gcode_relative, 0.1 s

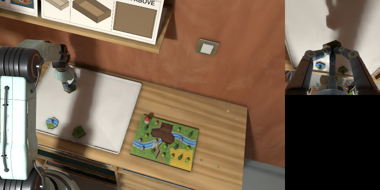R 515 122 106, 0 0 -100, -29 -96 0, 8, tips 0 -12 146, 10 6 146, -11 6 147. Base. Camera -83 -381 1200, 51 10 -85, 27 -96 4

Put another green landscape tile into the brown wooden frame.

G91 G1 X-2.3 Y-13.3 Z2.0 A0.0 B0.2 C4.0 S0.0
